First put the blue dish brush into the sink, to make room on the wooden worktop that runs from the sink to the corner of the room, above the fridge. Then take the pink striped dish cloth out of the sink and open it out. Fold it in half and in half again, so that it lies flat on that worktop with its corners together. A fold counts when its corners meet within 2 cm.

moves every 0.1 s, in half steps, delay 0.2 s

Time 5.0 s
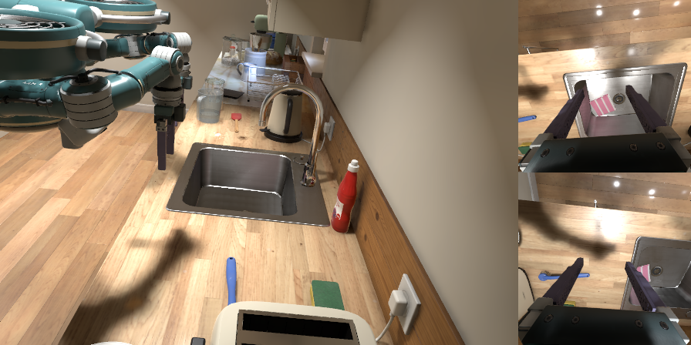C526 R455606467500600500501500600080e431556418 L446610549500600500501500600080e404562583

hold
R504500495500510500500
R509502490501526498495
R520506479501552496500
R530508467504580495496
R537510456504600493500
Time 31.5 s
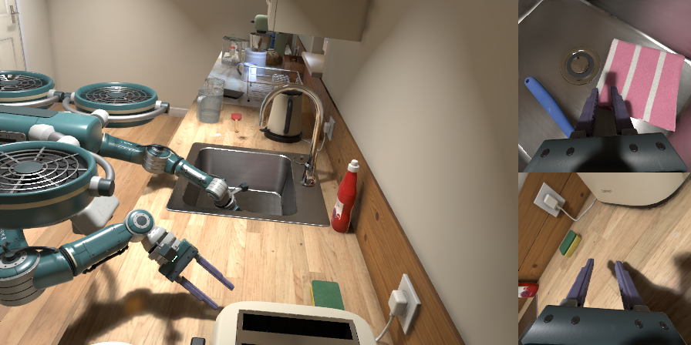C526 R499654408581556481443566451040e408627383 L507705549540583539567502426023e432641540

L496506499499500502493
L496506499499500502493
L496506499499500502493
L499506498498500499495
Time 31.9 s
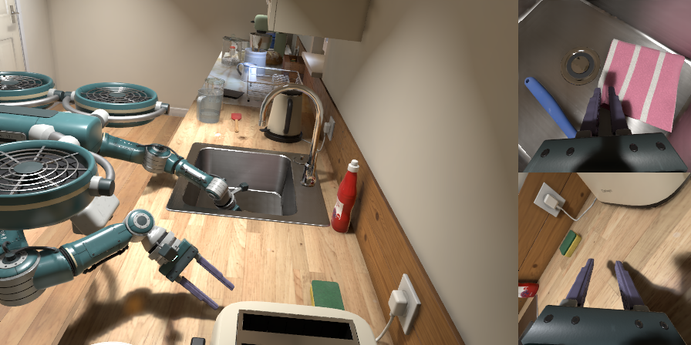C526 R499654408581556481443566451040e408627382 L507705549540583538567502426014e432641541

hold
hold
L496506499499500502500
hold
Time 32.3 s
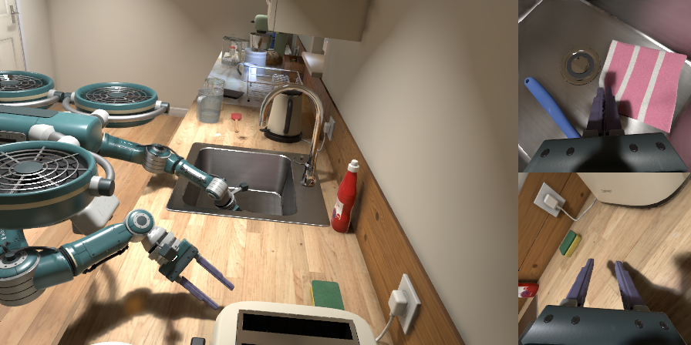C526 R499654408581556481443566451040e408627383 L507705549540583538567502426002e432641541

hold
hold
L496500499
L496492499
L498472499
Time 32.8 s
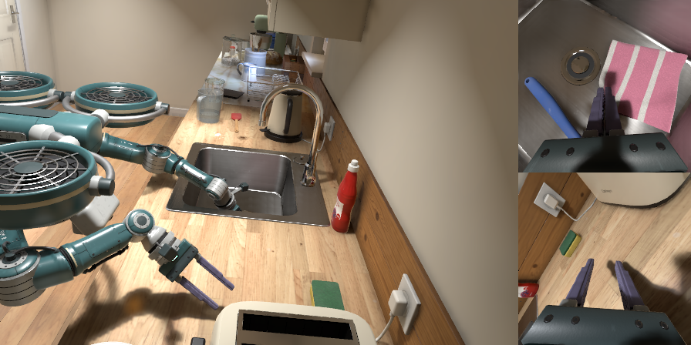C526 R499654408581556481443566451040e408627383 L507705549540583538567502426002e432641541

L500456500
L502462501
hold
hold
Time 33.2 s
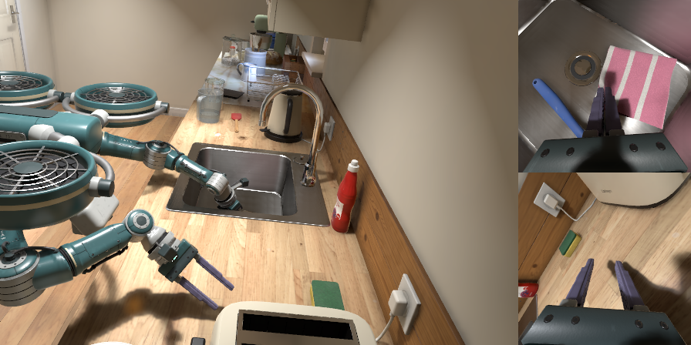C526 R498654408581556481443566451040e408627382 L507699548540583538567502426002e432638543

hold
L500500500
hold
R500498500 L500498500e502490499
R500492500e500492500 L500492500e502484501
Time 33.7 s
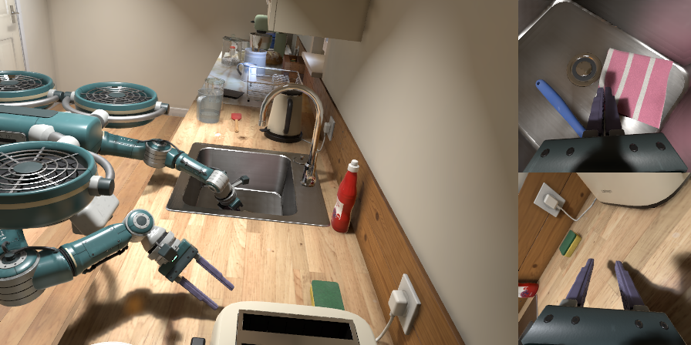C526 R498654408581556481443566451040e408627383 L507698549540584538567502426002e432637544

R500482500e500482500 L500482500e500478500
R500472500e500472500 L500472500e500472500
R500464500e500462500 L500464500e500464500
R500456500e500460500 L500456500e499458502
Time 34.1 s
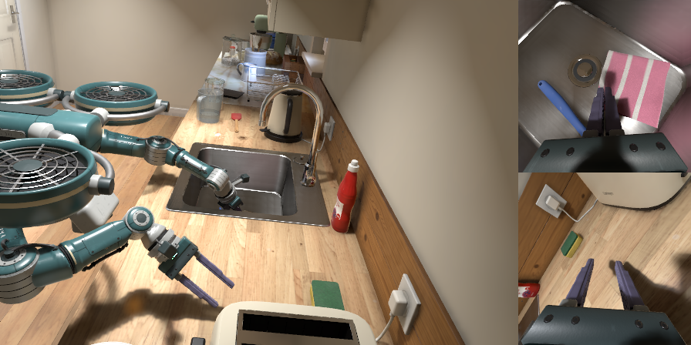C526 R498652408581556481443566451040e408625383 L507696549540584538567502426002e432635544

R500448500e500454500 L500448500e499452504
R500448500e502454501 L500448500e499452502
R500450500e500452500 L500450500e499452502
R500456500e500456500 L500456500e500456500
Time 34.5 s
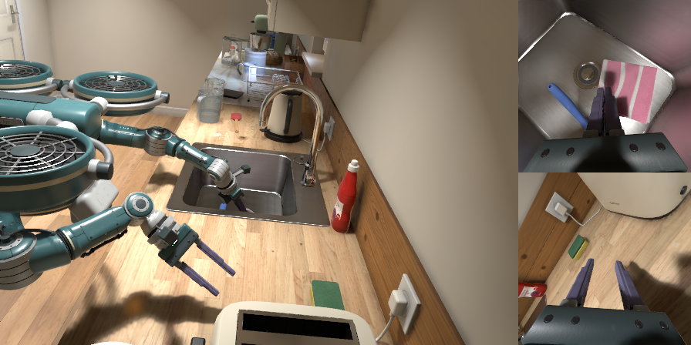C526 R498643408581556481443566451040e408617383 L507687549540584538567502426002e432627544

R500460500e500460500 L500460500e500460500
R500462500e500462500 L500462500e500462500
R500462500e500462500 L500462500e500462500
R500464500e500462500 L500462500e500462500
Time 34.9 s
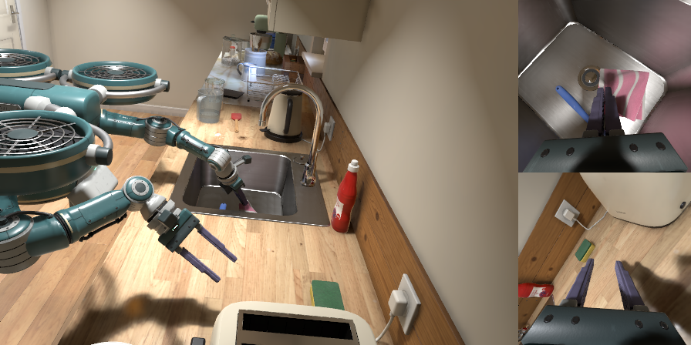C526 R498634408581556481443566451040e409609383 L507678549540584538567502426002e432618544

R500464500e500462500 L500462500e500462500
R500462500e500462500 L500462500e500462500
R500460500e500462500 L500462500e500462500
R500464500e500464500 L500464500e500464500
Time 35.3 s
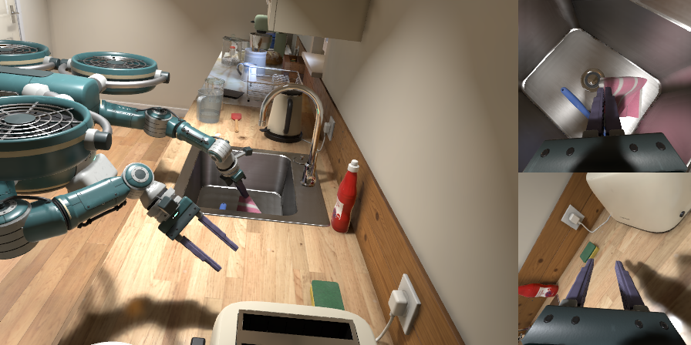C526 R498627408581556481443566451040e409601383 L507671549540584538567502426002e432611544

R500466500e500466500 L500466500e498464499
R500460500e500460500 L500460500e500460500
R500460500e500460500 L500460500e500460500
R502462501e500462500 L500462500e500462500
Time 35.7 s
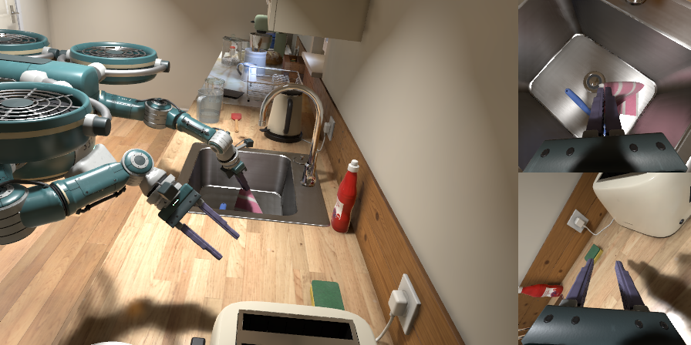C526 R498619408581556481443566451040e409594383 L507663549539584538567502426002e432603544

R500462500e500462500 L500462500e498462499
R500458500e500458500 L500458500e500458500
R500456500e500456500 L500456500e500456500
R500456500e500456500 L500456500e500456500
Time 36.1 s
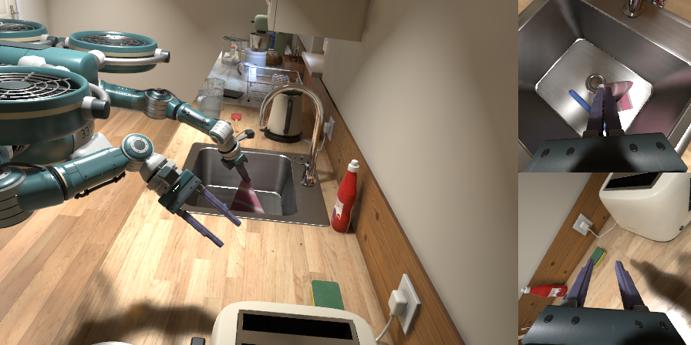C526 R498612408581556481443566451040e409586383 L507655549540584538567502426002e432596544

R500456500e500456500 L500456500e500456500
R500458500e500458500 L500458500e500458500
R500458500e500458500 L500458500e500458500
R500460500e500458500 L500460500e500458500
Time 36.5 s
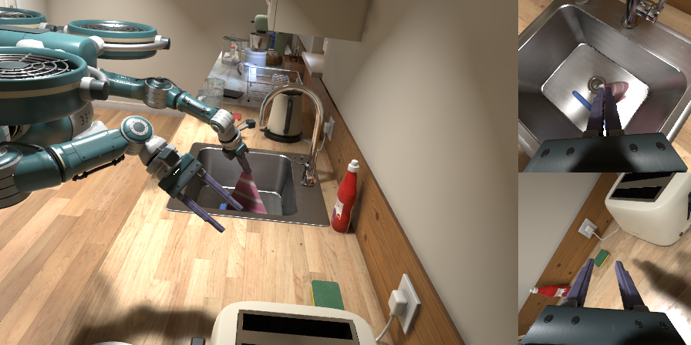C526 R498603408581556481443566451040e409578383 L507647549539584538567502426002e432587544

R500462500e500460500 L500462500e500460500
R500462500e500462500 L500460500e500462500
R500460500e500460500 L500460500e500460500
R500458500e500458500 L500458500e500460500
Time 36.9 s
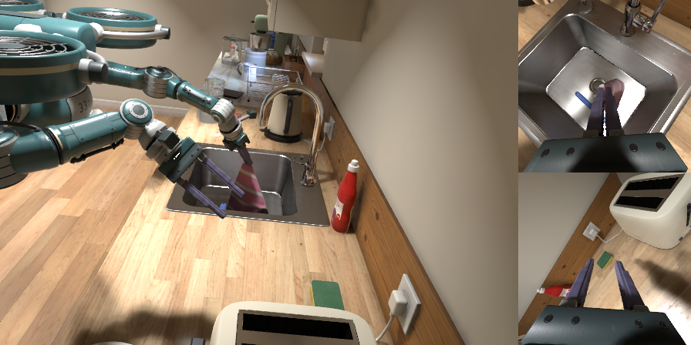C526 R498595408581556481443566451040e409570383 L507639549540584538567502426002e432579544

R500462500e500460500 L500462500e500460500
R500468500e500464500 L500466500e501464498
R500476500e500468500 L500476500e499468496
R500484500e500478500 L500486500
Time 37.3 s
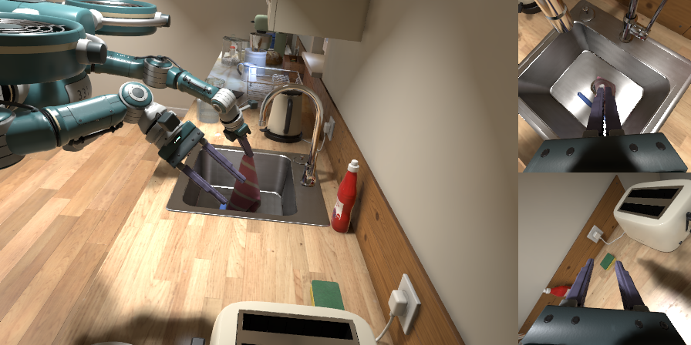C526 R498588408581556481443566451040e409562383 L507632549540584538567502426002e432572544

hold
hold
hold
hold
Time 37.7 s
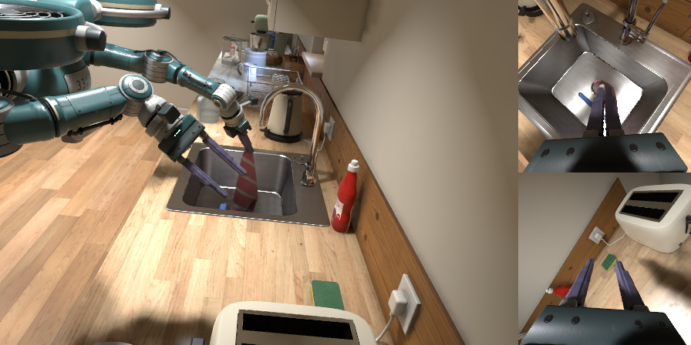C526 R498585408581556481443566452040e408558383 L507629549539584538567502426002e432567544

hold
hold
hold
hold
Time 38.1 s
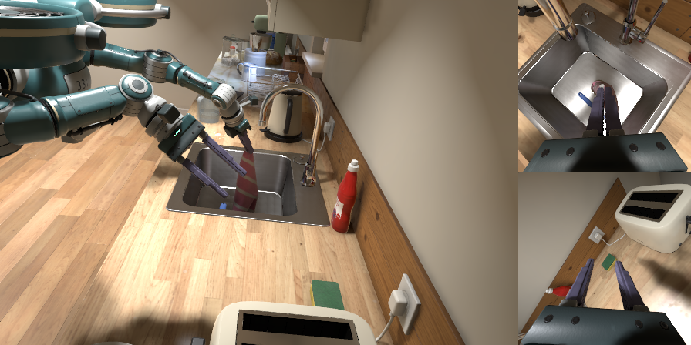C526 R498585408581556481443566451040e408558382 L507629549540584538567502426002e432567544

R500500500
hold
hold
hold
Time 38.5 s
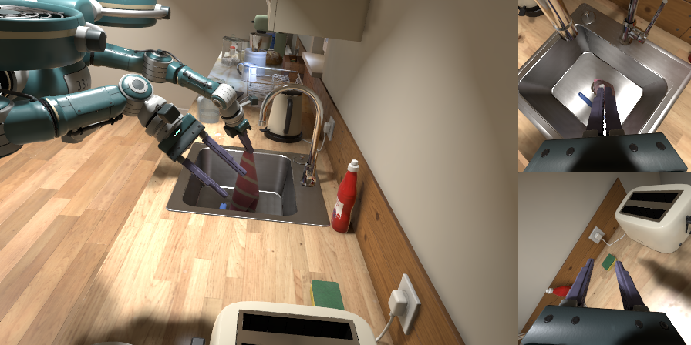C526 R498585408581556481443566451040e408558383 L507629549540584538567502426002e432567544

hold
hold
hold
hold
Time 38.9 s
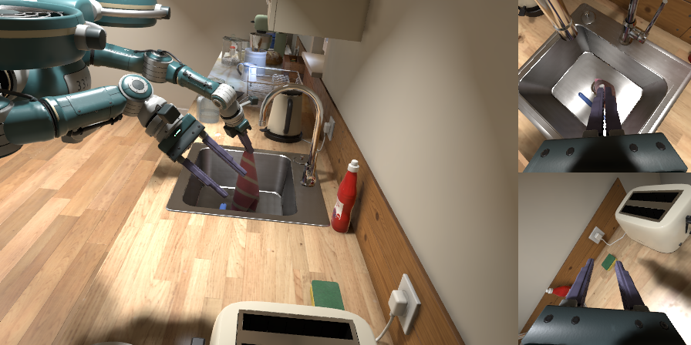C526 R498585408581556481443566451040e408558382 L507629549540584538567502426002e432567544

hold
hold
hold
hold
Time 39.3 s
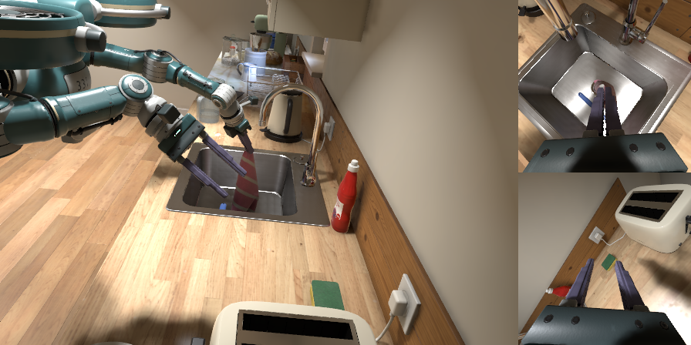C526 R498585408581556481443566451040e408558383 L507629549540584538567502426002e432567544

hold
hold
hold
hold
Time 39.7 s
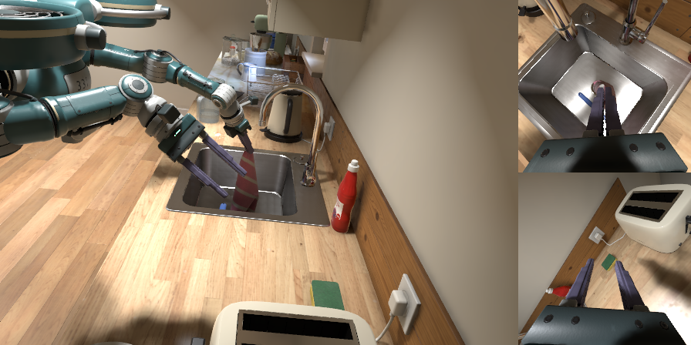C526 R498585408581556481443566451040e408558382 L507629549540584538567502426002e432567544

hold
hold
hold
hold
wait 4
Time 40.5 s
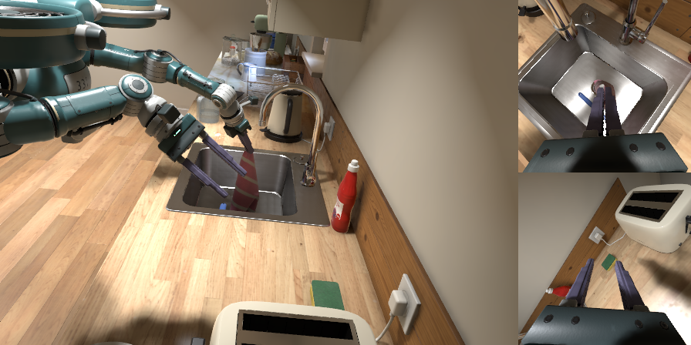C526 R498585408581556481443566451040e408558382 L507629549540584538567502426002e432567544

hold
hold
hold
hold
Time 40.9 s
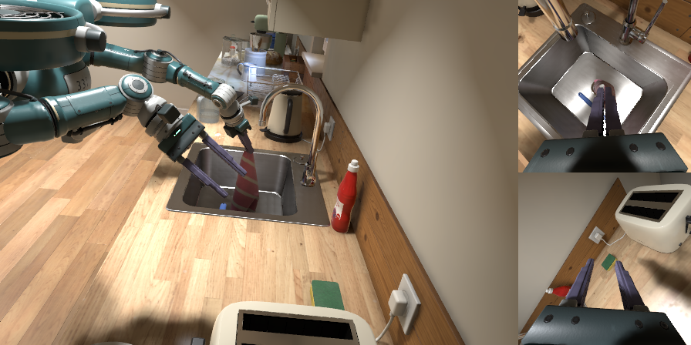C526 R498585408581556481443566451040e408558382 L507629549540584538567502426002e432567544

hold
R495506496503500503500 L501490498497498497500
R489516493507502506500 L502478494494496492500
R479530486513504512500 L504458486488494484500
R469544477518506517500 L505440483483492479500
R457558469524508525500 L506422477476490473500
R451568466529510529500 L507410473474488468500
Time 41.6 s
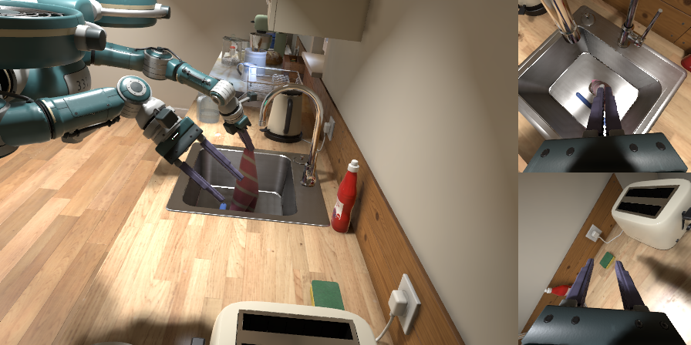C526 R496588406578560483440566455040e407558381 L507625547543583536569496427002e431565547

R446574462533510532500 L507406467470486465500
R444576462535510532500 L507408460466486464500
R444574464532510534500 L505416452461488467500
R445572464532510534500 L505426445455490469500
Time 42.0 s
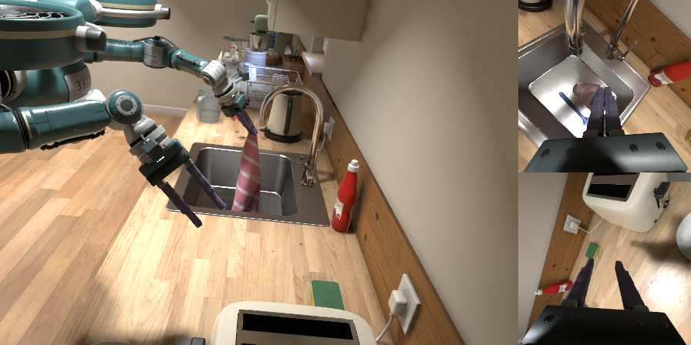C526 R487600400565575491426561471040e400560378 L508609542557578526570469436002e428560557

R445572464532510534500 L505432437450490470500
R445570464533510532500 L503434435450490470500
R450562470528508528500 L503434435450490470500
R457552474525506523500 L503434435449492467500
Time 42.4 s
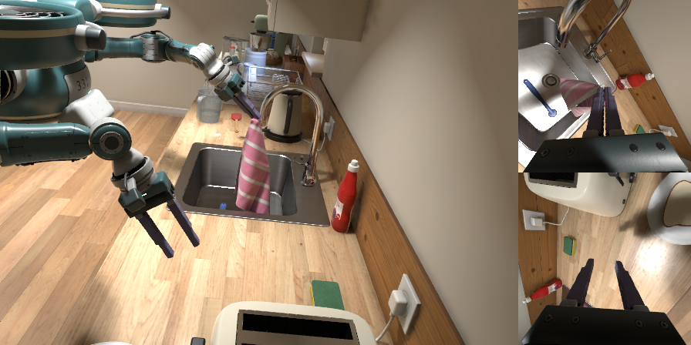C526 R477615393547588506413547489040e395561375 L509593532572569510565438455002e425558563

R472536482516504517500 L504438433451492468500
R482522489509504511500 L501444430450492472500e504514493
R491510495505502505500 L499450419445492481500e511510482
L498460410442494492500
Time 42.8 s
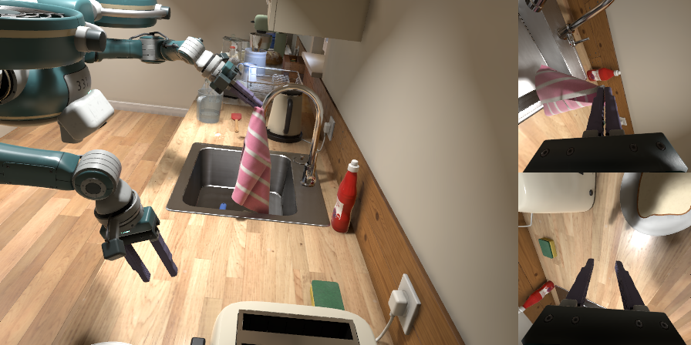C526 R468625388533592520406534500040e394563375 L510581519585552494551416483002e424560564

L498468402440496500500
L496472399439498502500
L496476401441498503500
L496474399441498503500
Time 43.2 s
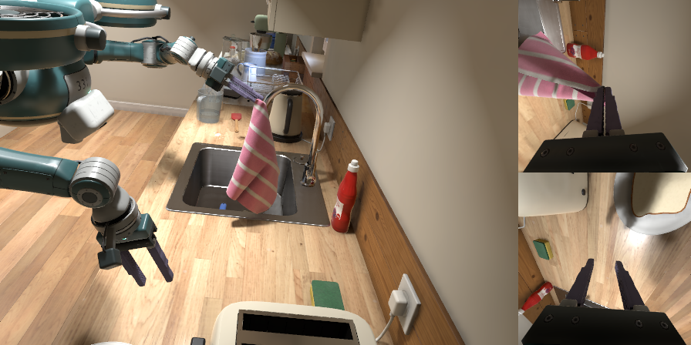C526 R467627387531593521405532501040e394563375 L510572502589541481544412519002e427562559

L496476399440498500500
L494478401441498503500
L491484402448498509500
L491490404454500516500
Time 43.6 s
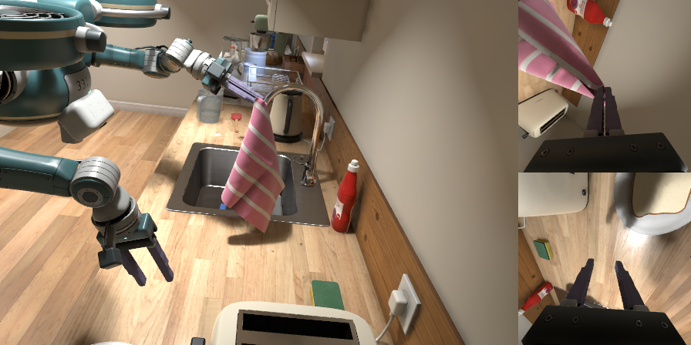C526 R467626387531593521405532501040e394563375 L509567483589532467545427552002e431567548

L490496408457502519500
L489498410459504522500
L487500409461504522500e501498436
L488500408461504522500
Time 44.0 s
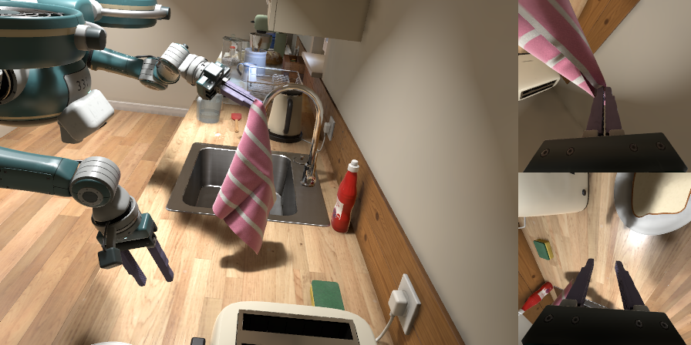C526 R467626387531593521405532501040e394563375 L507565464587528458550452572002e433571535

L487500409461502522500
L487500409461504522500
L489498418464504519500
L492498429471502517500
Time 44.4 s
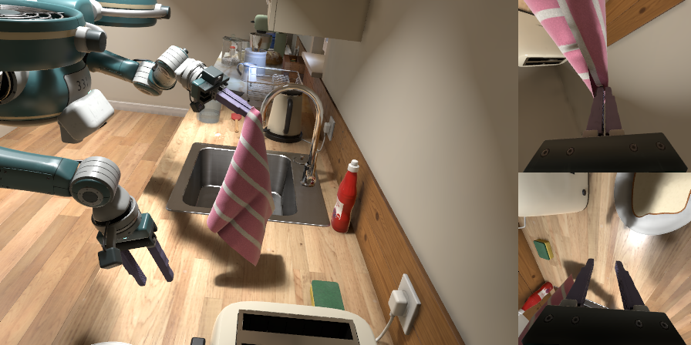C526 R467626387531593521405532501040e394563375 L505566446581528449557481580002e432571521

L493498450478502513500
L494498469486502506500
L497500487493500502500
L499500496498500501500
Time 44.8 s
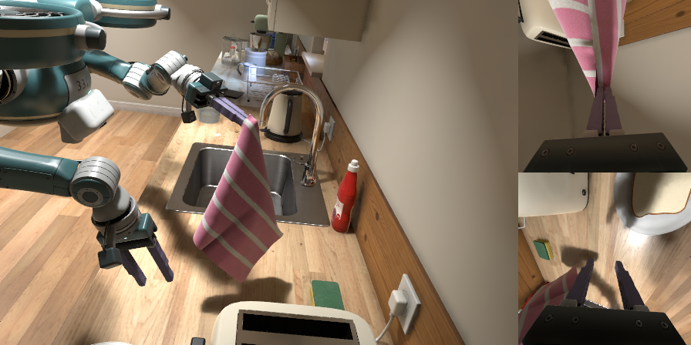C526 R467626387531593521405532501040e394563375 L503565432577527442559505581002e429570510

hold
hold
hold
hold
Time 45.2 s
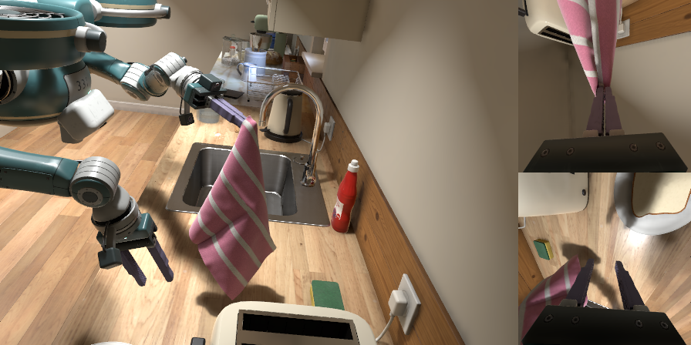C526 R467626387531593521405532501040e394563375 L503565430576526441559509580002e429571509

hold
hold
hold
hold
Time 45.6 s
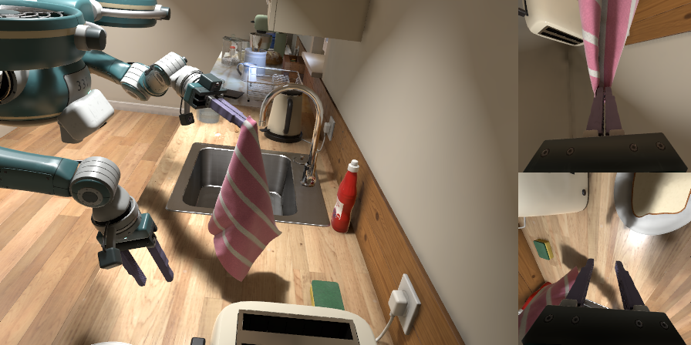C526 R467626387531593521405532501040e394563375 L503565430576526441559509580002e429571509

hold
hold
hold
hold
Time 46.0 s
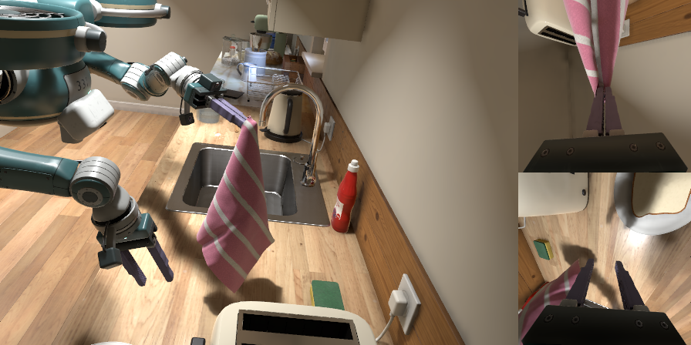C526 R467626387531593521405532501040e394563375 L503565430576526441559509580002e429571509

hold
hold
hold
hold
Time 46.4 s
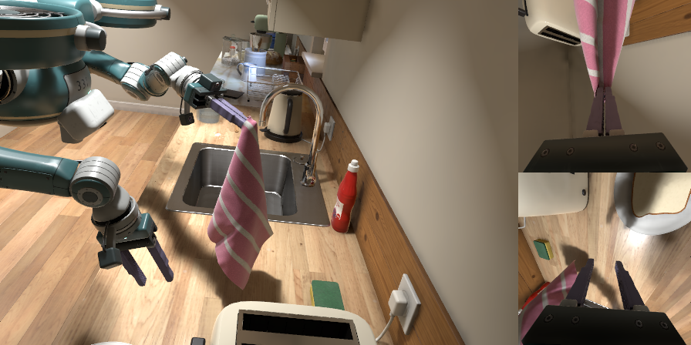C526 R467626387531593521405532501040e394563375 L503565430576526441559509580002e429571509

hold
hold
hold
hold
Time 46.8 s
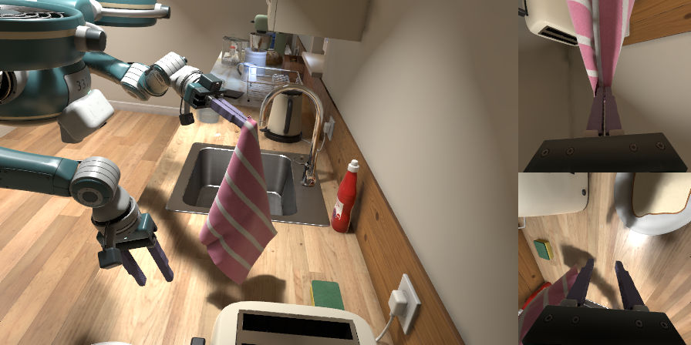C526 R467626387531593521405532501040e394563375 L503565430576526441559509580002e429571509

hold
hold
hold
hold
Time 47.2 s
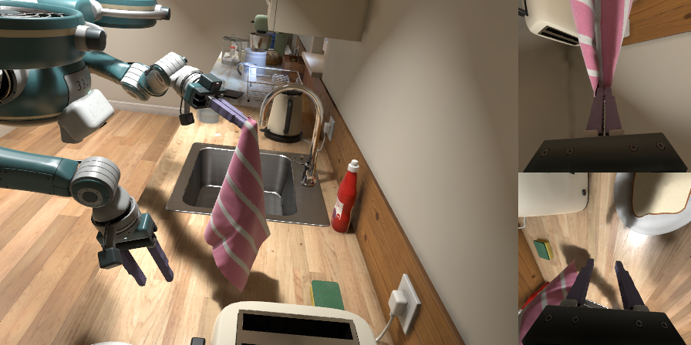C526 R467626387531593521405532501040e394563375 L503565430576526441559509580002e429571509

hold
hold
hold
hold
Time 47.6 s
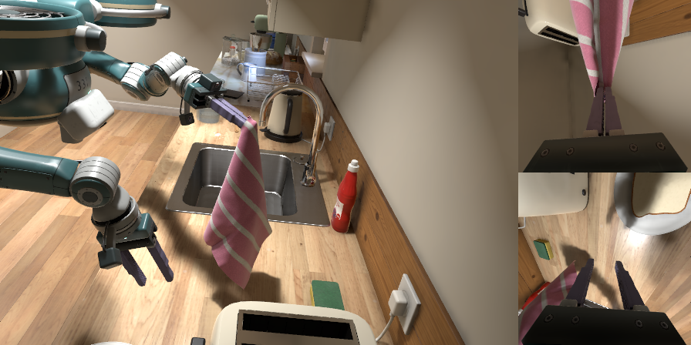C526 R467626387531593521405532501040e394563375 L503565430576526441559509580002e429571509

hold
hold
hold
hold
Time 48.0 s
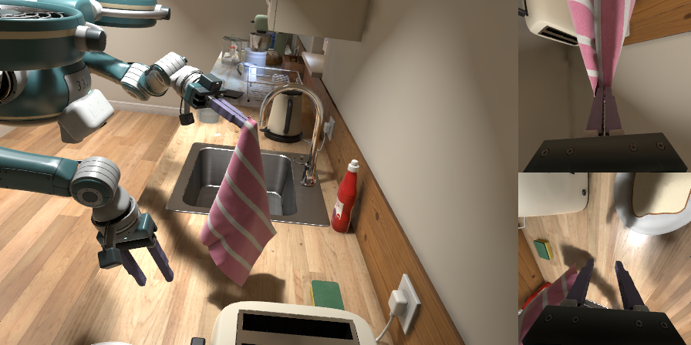C526 R467626387531593521405532501040e394563375 L503565430576526441559509580002e429571509

hold
hold
hold
hold
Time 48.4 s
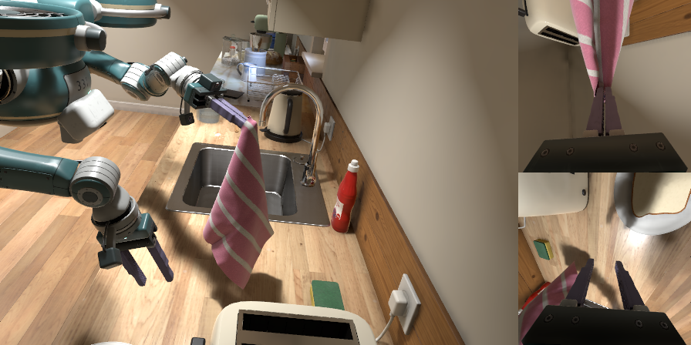C526 R467626387531593521405532501040e394563375 L503565430576526441559509580002e429571509

hold
hold
hold
hold
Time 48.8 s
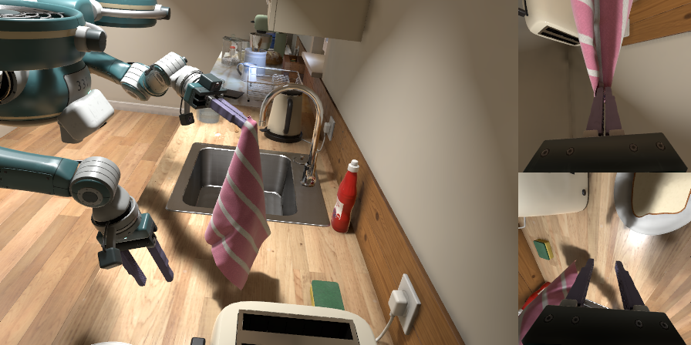C526 R467626387531593521405532501040e394563375 L503565430576526441559509580002e429571509

hold
hold
hold
hold
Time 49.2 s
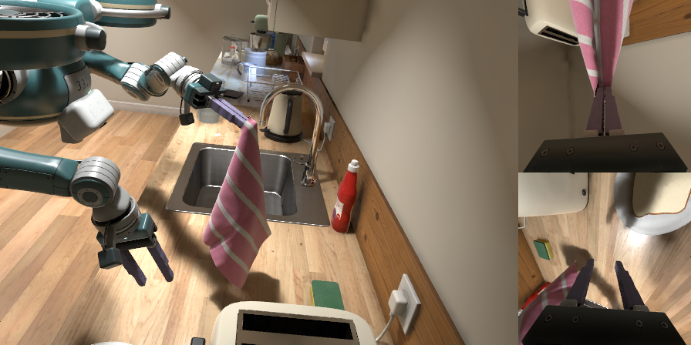C526 R467626387531593521405532501040e394563375 L503565430576526441559509580002e429571509

hold
hold
hold
hold
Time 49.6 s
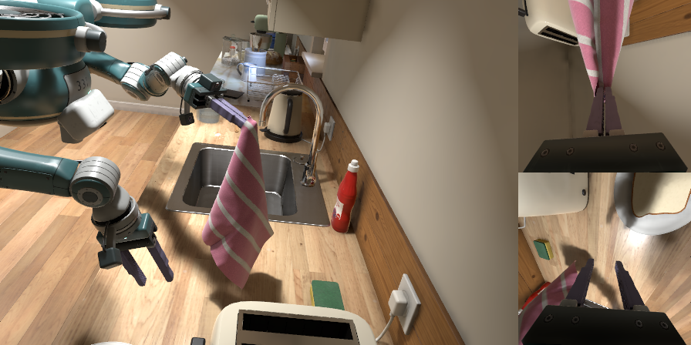C526 R467626387531593521405532501040e394563375 L503565430576526441559509580002e429571509

hold
hold
hold
hold
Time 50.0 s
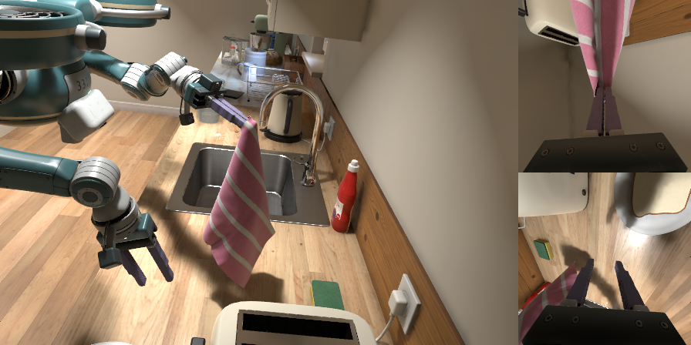C526 R467626387531593521405532501040e394563375 L503565430576526441559509580002e429571509

hold
hold
hold
hold
hold
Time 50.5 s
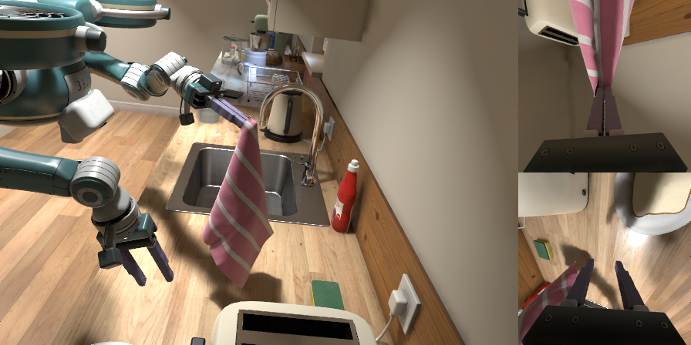C526 R467626387531593521405532501040e394563375 L503565430576526441559509580002e429571509

hold
hold
R504504501496496499500 L500502500507502498500
R509508505493490496497 L497506503514506494500
R520516510488482492500 L496514507528512487500
